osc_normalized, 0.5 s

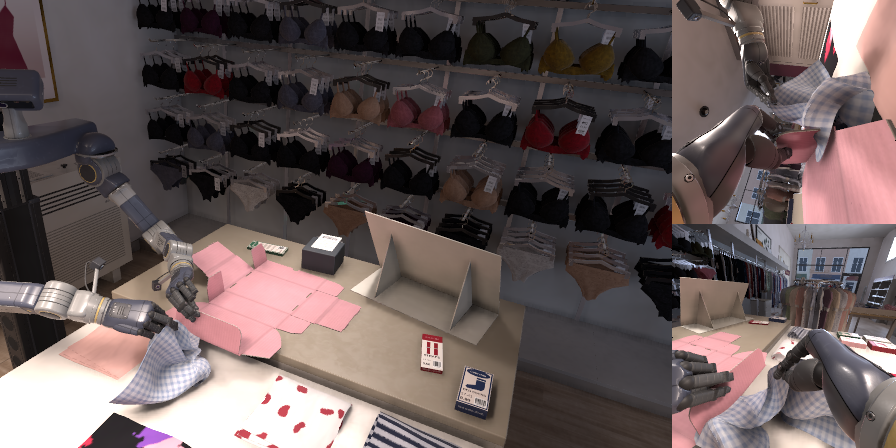R 729 -135 122, 28 65 -70, 91 5 41, 0, tips 8 49 121, 20 38 121, 7 60 131, -10 43 56, -22 42 51. L 703 -23 68, 84 -13 -53, -15 88 -45, 0, tips 13 -41 124, 25 -51 126, 4 -56 125, -10 -43 56, -22 -42 51. Base. Camera 1460 -783 820, -40 82 -41, 88 46 7

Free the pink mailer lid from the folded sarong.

[0.077, 0.237, 0.145, 0.008, 0.002, 0.000, 1.00, 0.000, 0.000, 0.000, 0.000, 0.000, 0.000, 0.000, 0.000, 0.000, 0.000, 0.000, 0.000, 0.000, 0.000, 0.000, 0.001, 0.002, 0.000, 0.000, 0.000, 0.000, 1.00, 0.000, 0.000, 0.000, 0.000, 0.000, 0.000, 0.000, 0.000, 0.000, 0.000, 0.000, 0.000, 0.000, 0.000, 0.000, 0.000, 0.000, 0.000]
